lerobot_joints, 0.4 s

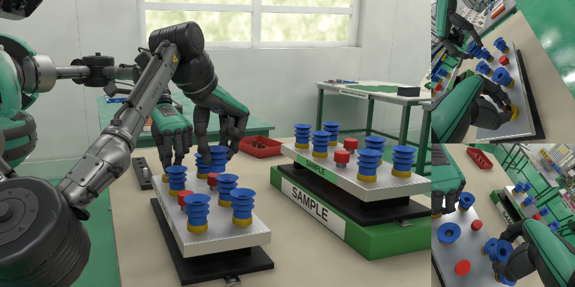R joints 49 57 -19 126 71 -90 18, 456 -204 175, 0 0 -100, 87 49 0, 30, tips 15 23 124, 23 68 125, 6 69 125, -10 43 56, -22 42 51. L joints 95 43 -87 120 87 -51 2, 402 -30 106, 2 -6 -100, -25 97 -6, 8, tips 15 -35 125, 24 -58 126, 6 -59 125, -10 -40 66, -21 -39 59. Torso joints 230. Base. Camera 244 -836 373, 31 92 -26, 95 -32 0
{"right_j1.pos": 48.5, "right_j2.pos": 57.5, "right_j3.pos": -19.5, "right_j4.pos": 126.3, "right_j5.pos": 70.7, "right_j6.pos": -89.5, "right_j7.pos": 17.7, "right_grip.pos": 32, "right_thumb_x.pos": 15.1, "right_thumb_y.pos": 22.7, "right_thumb_z.pos": 124.0, "right_index_x.pos": 23.2, "right_index_y.pos": 67.5, "right_index_z.pos": 125.0, "right_middle_x.pos": 5.7, "right_middle_y.pos": 68.6, "right_middle_z.pos": 125.0, "right_ring_x.pos": -10.2, "right_ring_y.pos": 43.3, "right_ring_z.pos": 55.6, "right_little_x.pos": -21.9, "right_little_y.pos": 42.0, "right_little_z.pos": 51.1, "left_j1.pos": 94.7, "left_j2.pos": 43.1, "left_j3.pos": -86.9, "left_j4.pos": 120.2, "left_j5.pos": 86.8, "left_j6.pos": -51.4, "left_j7.pos": 2.1, "left_grip.pos": 9, "left_thumb_x.pos": 15.1, "left_thumb_y.pos": -35.2, "left_thumb_z.pos": 124.8, "left_index_x.pos": 24.2, "left_index_y.pos": -57.9, "left_index_z.pos": 125.9, "left_middle_x.pos": 6.0, "left_middle_y.pos": -59.3, "left_middle_z.pos": 125.4, "left_ring_x.pos": -9.9, "left_ring_y.pos": -40.4, "left_ring_z.pos": 66.1, "left_little_x.pos": -21.4, "left_little_y.pos": -38.9, "left_little_z.pos": 59.3, "t1.pos": 229.8, "forward.pos": 0.0, "left.pos": 0.0, "turn_left.pos": 0.0}

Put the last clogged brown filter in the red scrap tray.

{"right_j1.pos": 48.5, "right_j2.pos": 57.5, "right_j3.pos": -19.4, "right_j4.pos": 126.3, "right_j5.pos": 70.7, "right_j6.pos": -89.5, "right_j7.pos": 17.7, "right_grip.pos": 16, "right_thumb_x.pos": 18.9, "right_thumb_y.pos": 57.5, "right_thumb_z.pos": 111.1, "right_index_x.pos": 20.7, "right_index_y.pos": 48.5, "right_index_z.pos": 118.2, "right_middle_x.pos": 5.6, "right_middle_y.pos": 50.7, "right_middle_z.pos": 117.2, "right_ring_x.pos": -10.3, "right_ring_y.pos": 43.6, "right_ring_z.pos": 55.3, "right_little_x.pos": -21.5, "right_little_y.pos": 42.0, "right_little_z.pos": 51.3, "left_j1.pos": 95.4, "left_j2.pos": 43.1, "left_j3.pos": -86.0, "left_j4.pos": 120.2, "left_j5.pos": 87.9, "left_j6.pos": -52.3, "left_j7.pos": 2.1, "left_grip.pos": 0, "left_thumb_x.pos": 15.3, "left_thumb_y.pos": -43.5, "left_thumb_z.pos": 122.4, "left_index_x.pos": 23.4, "left_index_y.pos": -51.6, "left_index_z.pos": 124.3, "left_middle_x.pos": 6.1, "left_middle_y.pos": -54.9, "left_middle_z.pos": 124.2, "left_ring_x.pos": -9.9, "left_ring_y.pos": -40.4, "left_ring_z.pos": 64.1, "left_little_x.pos": -21.4, "left_little_y.pos": -39.2, "left_little_z.pos": 59.0, "t1.pos": 229.8, "forward.pos": 0.0, "left.pos": 0.0, "turn_left.pos": 0.0}
